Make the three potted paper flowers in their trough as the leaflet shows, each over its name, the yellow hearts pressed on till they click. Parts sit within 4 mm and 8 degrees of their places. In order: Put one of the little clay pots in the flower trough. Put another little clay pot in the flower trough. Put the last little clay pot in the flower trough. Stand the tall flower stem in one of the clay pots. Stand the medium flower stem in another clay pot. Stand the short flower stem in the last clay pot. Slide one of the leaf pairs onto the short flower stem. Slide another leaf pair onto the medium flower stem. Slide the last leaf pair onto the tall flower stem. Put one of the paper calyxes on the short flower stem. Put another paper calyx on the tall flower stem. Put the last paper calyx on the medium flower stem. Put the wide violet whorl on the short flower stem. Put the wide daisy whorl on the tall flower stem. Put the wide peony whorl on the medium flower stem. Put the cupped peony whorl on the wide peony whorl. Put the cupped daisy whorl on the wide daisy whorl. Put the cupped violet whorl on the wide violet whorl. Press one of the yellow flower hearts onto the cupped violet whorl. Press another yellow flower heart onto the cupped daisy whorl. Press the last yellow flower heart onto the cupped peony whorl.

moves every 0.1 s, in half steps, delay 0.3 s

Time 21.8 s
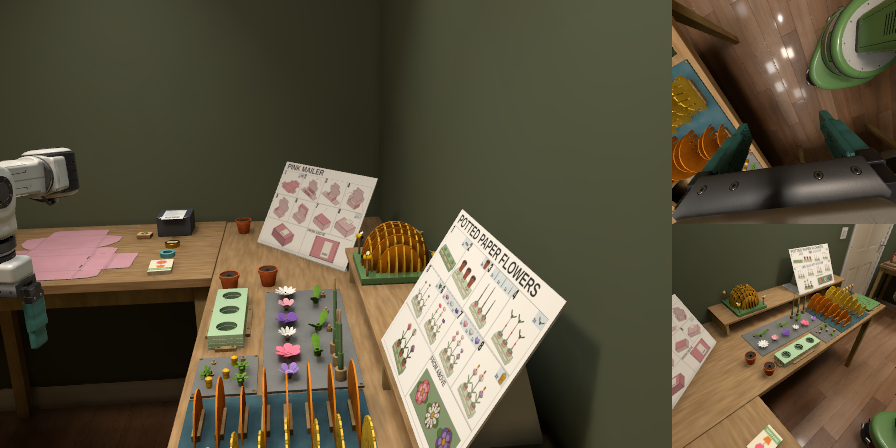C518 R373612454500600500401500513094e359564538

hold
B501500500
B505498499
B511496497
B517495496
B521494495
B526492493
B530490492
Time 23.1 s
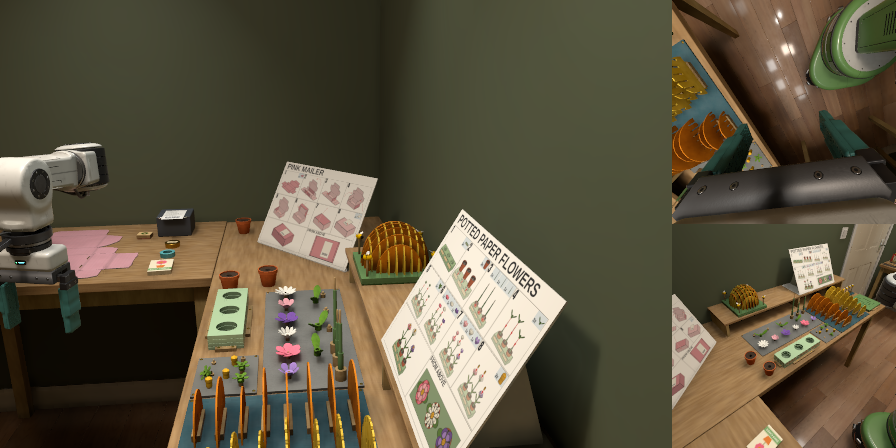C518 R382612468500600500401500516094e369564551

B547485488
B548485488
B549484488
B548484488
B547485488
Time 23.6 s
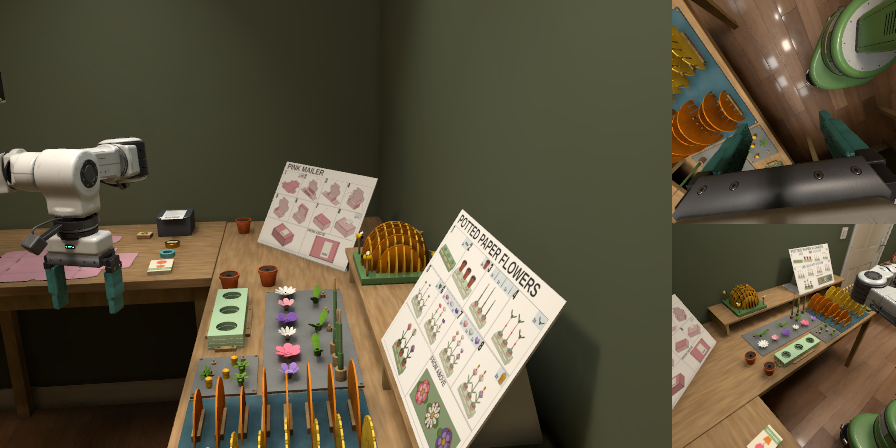C518 R393612486500600500402500521094e383564569

B546486489
B544486490
B541487490
B537488490
B533489491
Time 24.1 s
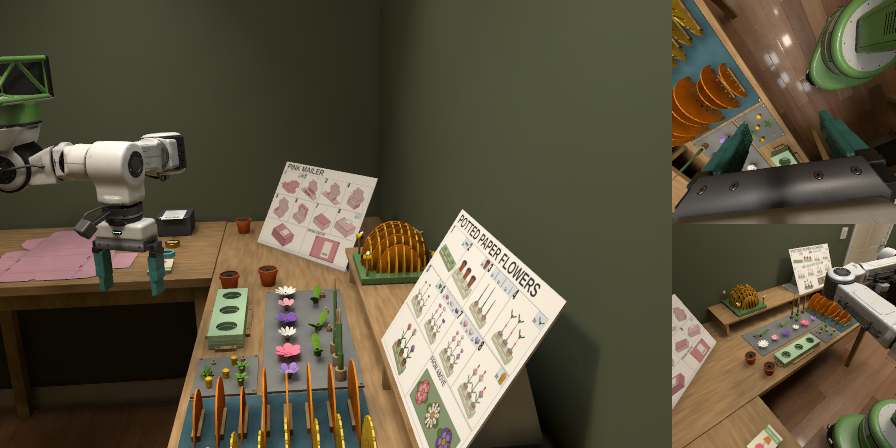C518 R406612505500600500403500525094e400564588

B529491493
B525492494
B521494495
B516495496
B510497498
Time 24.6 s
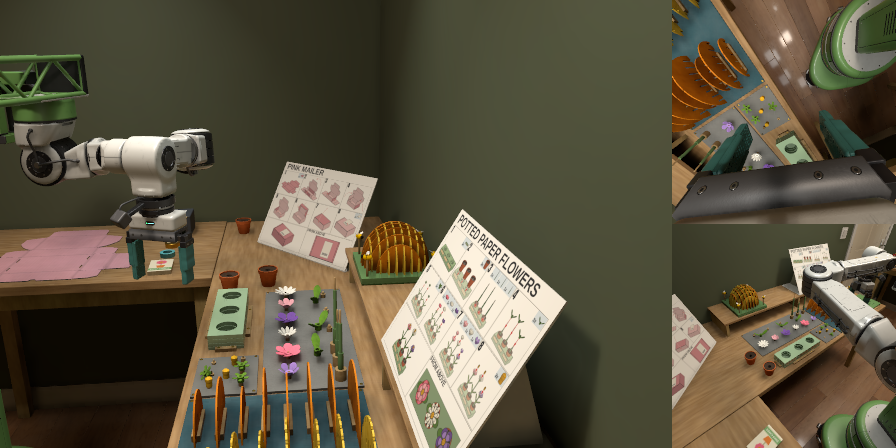C518 R417612518500600500404500528094e415564604

hold
hold
hold
hold
R502506529500500500481
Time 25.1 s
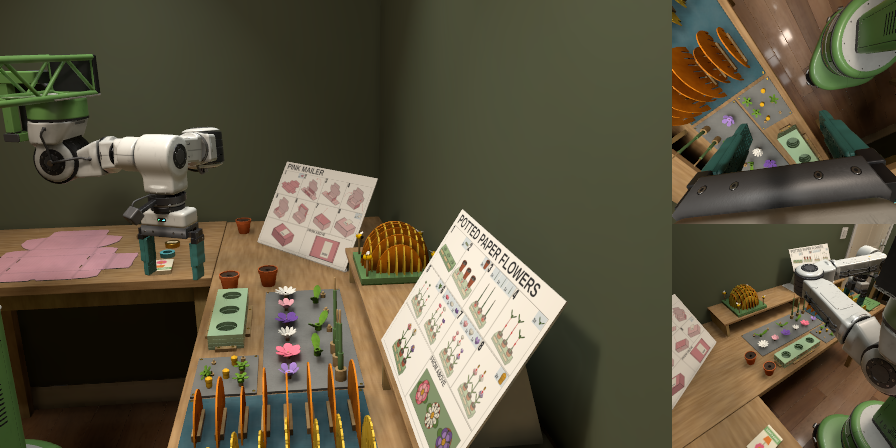C518 R419612521500600500404500529094e418564607

R503514560
R507520588
R505524599
R507526608
R507526608
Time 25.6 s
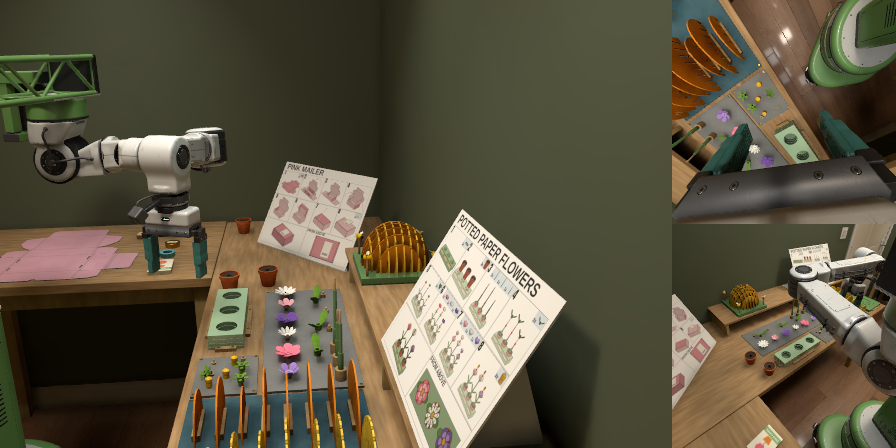C518 R419614529500600500404500529094e419565613

R507524608e492524604
R507526608
R507526608
R507528608
R507528608
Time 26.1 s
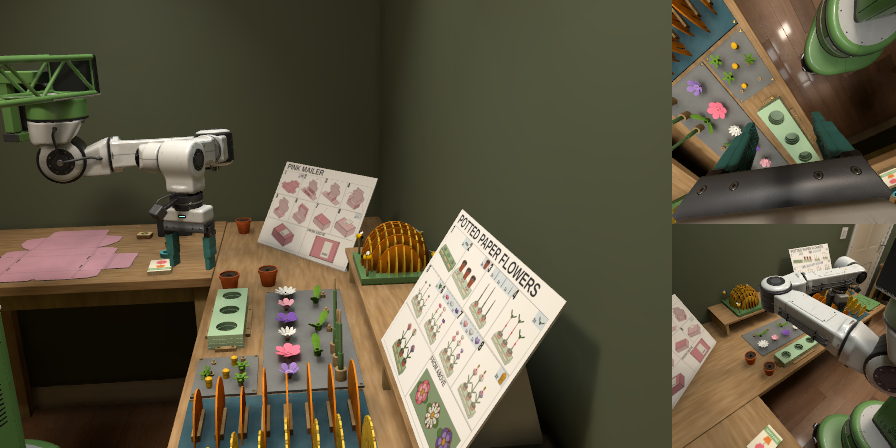C518 R420620557500600499404501529075e419570640

R508528607
R507528605e452526595
R507530605
R506530606
R506532606
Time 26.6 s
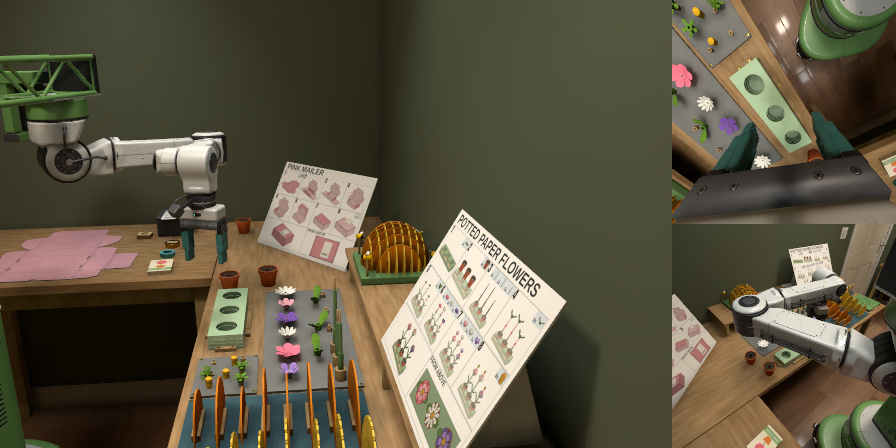C518 R422628585500600499404501529075e410575668

R506534604
R507536605
R507538605
R506542601
R506548596
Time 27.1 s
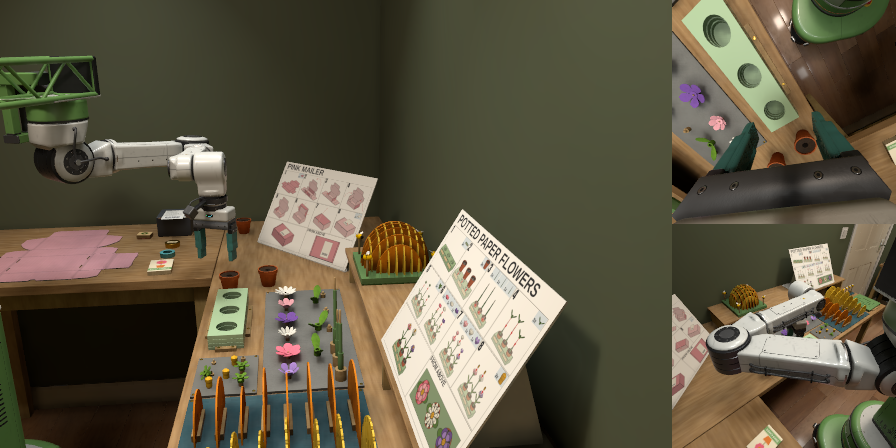C518 R422637615500600499404500529075e388582694

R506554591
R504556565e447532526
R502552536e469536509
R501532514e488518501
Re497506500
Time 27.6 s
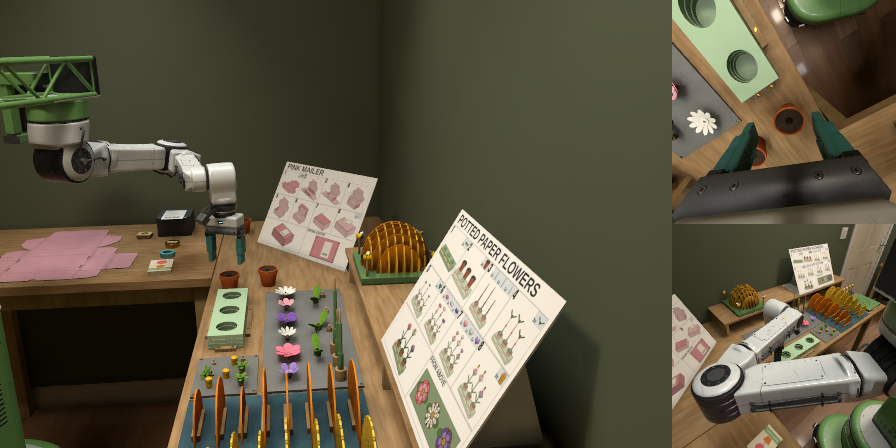C518 R423649637500600500404500529075e372587705

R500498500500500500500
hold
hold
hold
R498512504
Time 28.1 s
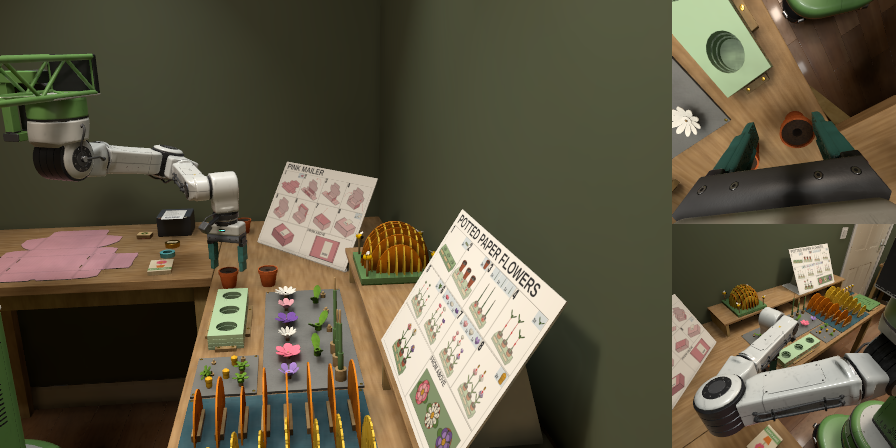C518 R423654640500600500404500529075e367591706

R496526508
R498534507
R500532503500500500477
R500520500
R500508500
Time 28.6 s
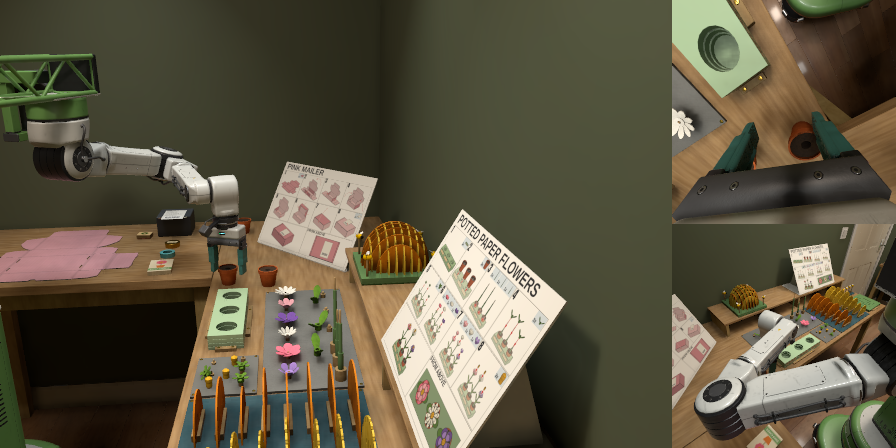C518 R423658641500600499404500529075e366593706

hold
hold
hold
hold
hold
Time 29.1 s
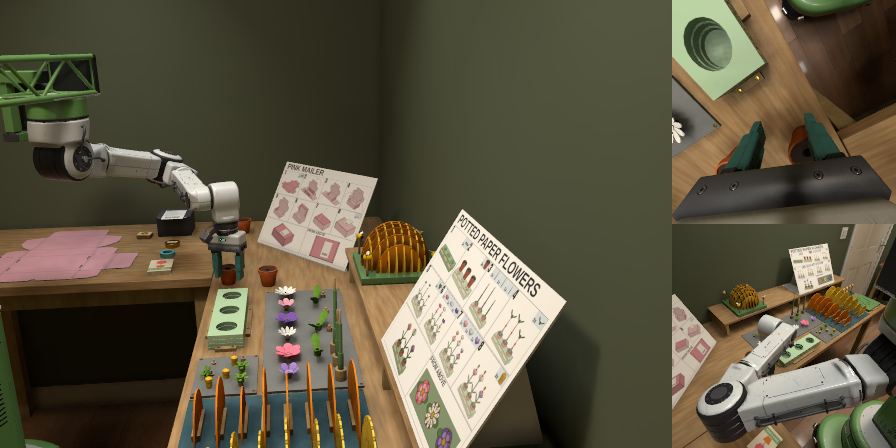C518 R423662642500600500404500529052e366595706

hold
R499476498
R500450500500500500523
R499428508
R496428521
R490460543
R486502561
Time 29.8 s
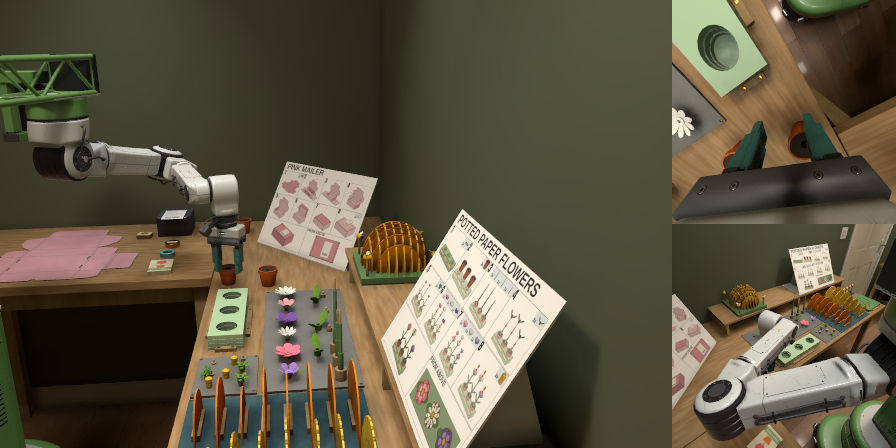C518 R423655642500600499404500529052e366592707

R487532553e452520516
R491542532
R497530512
hold
hold
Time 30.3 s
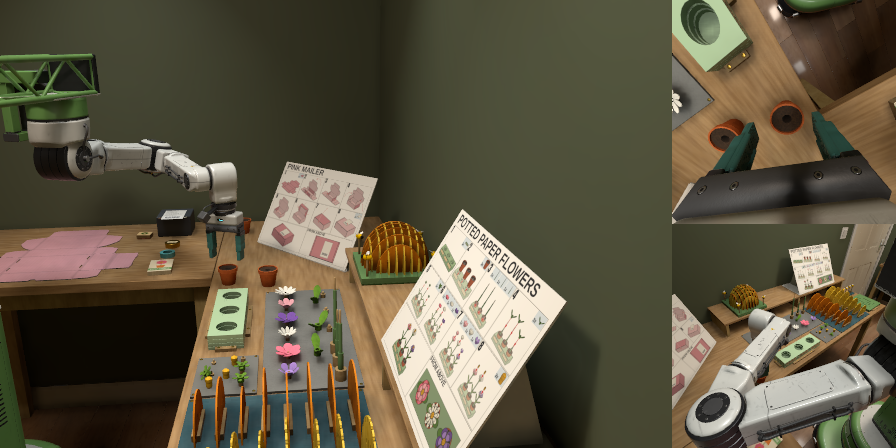C518 R420652653500600499404500529075e357587711

hold
R500526500
R500548500501500502477
R500540500
R499516498
hold
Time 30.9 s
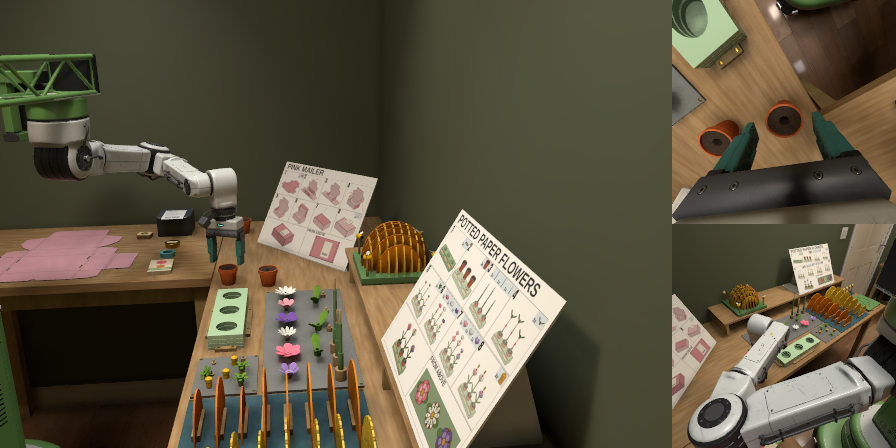C518 R420656654500600500404500529075e356591711

R500500500
hold
hold
hold
hold
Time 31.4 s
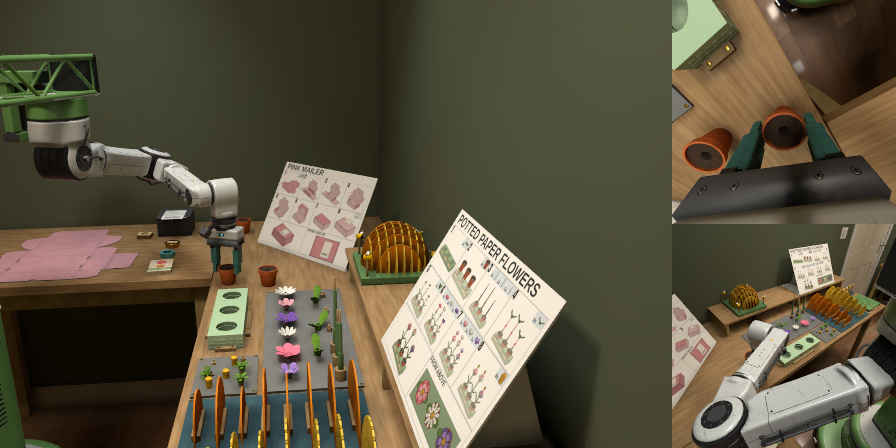C518 R419662654499600500404499529055e356594710

R500480500
R499462496
R503444475
R508436448
R511444422
R510460404
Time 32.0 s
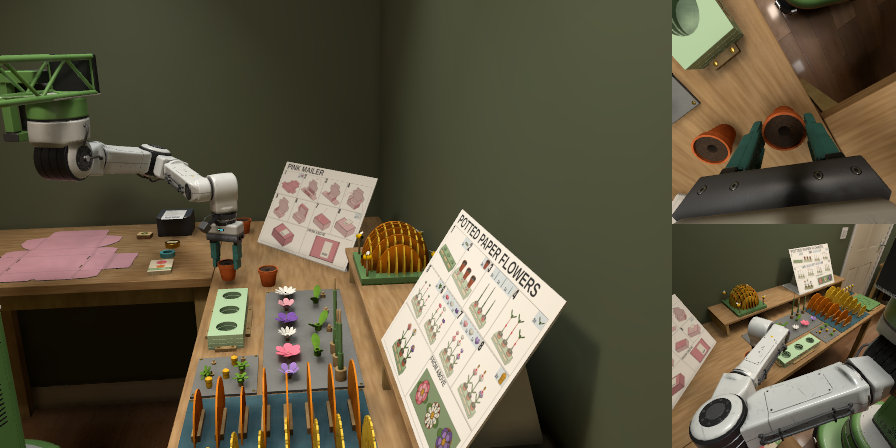C518 R420655652499600500404499529055e358590711

R514472396e586502452
R514478393
R513484392
R513486392
R514492393
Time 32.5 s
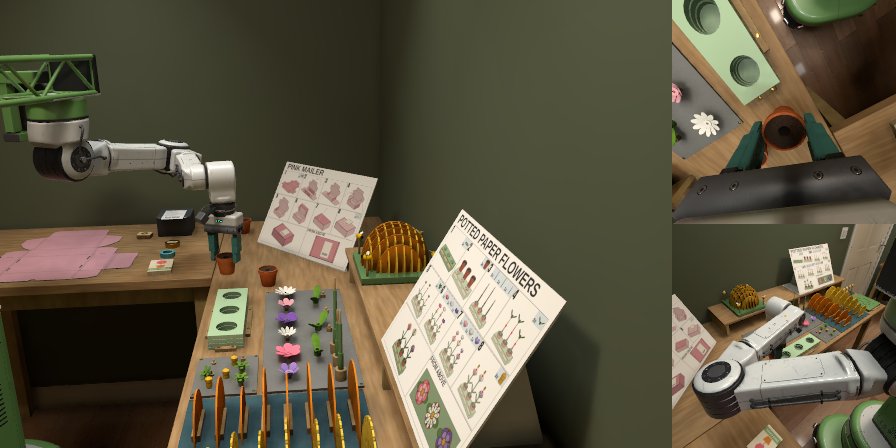C518 R423645631499600500404499529055e373587704

R513494392
R513496392
R515498391
R515500391e557508406
R513504392
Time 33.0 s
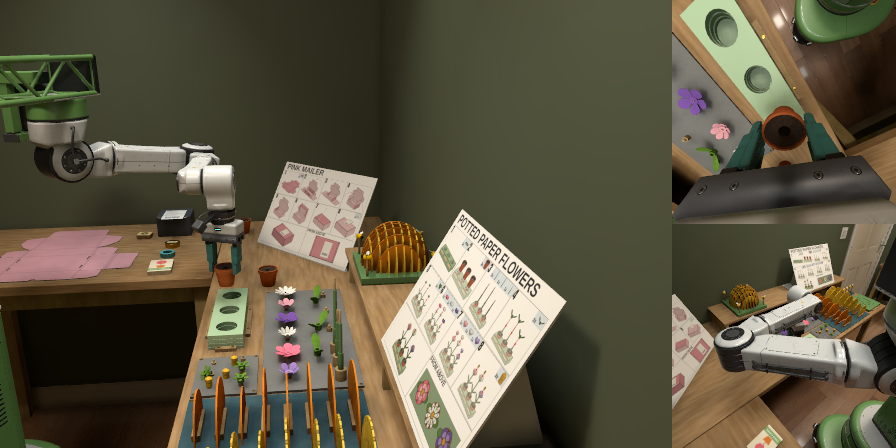C518 R428643603499600500404499529055e396586686

R513510395
R512518400
R510528424
R506534452
R503524480
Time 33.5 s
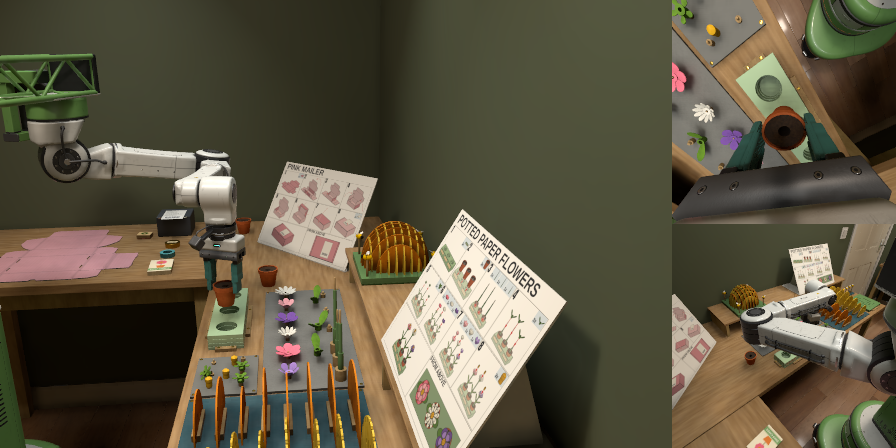C518 R432644575499600500404499529055e411587661

hold
R500500500
hold
hold
R500518500
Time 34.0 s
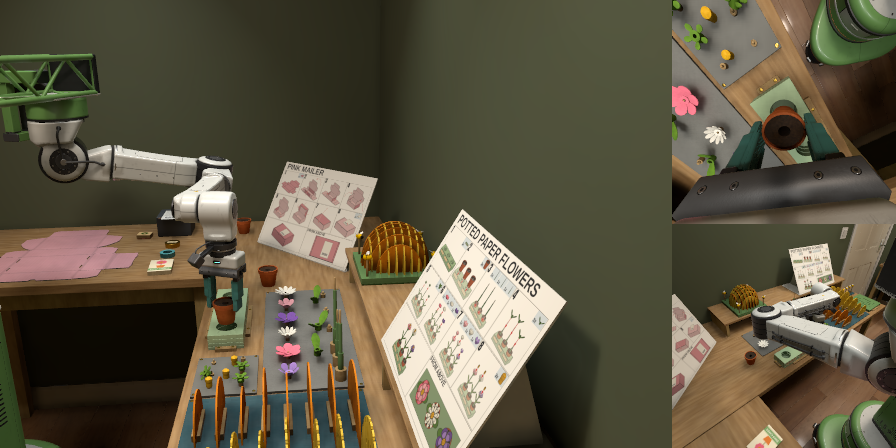C518 R433650567499600500404499529055e415590650

R500538500
R500546500500498500500
R500540500
R499526498
hold
R500500500
